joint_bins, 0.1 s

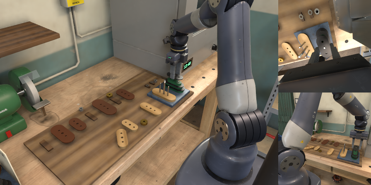R joints 34 32 86 0 62 -34, 436 -251 986, 0 0 -100, 1 -100 0, 37. Torso joints 516. Base. Camera -35 562 1536, 53 -62 -58, -76 -65 0

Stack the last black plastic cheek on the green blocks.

128 129 129 128 126 128 0 128 128 128 128
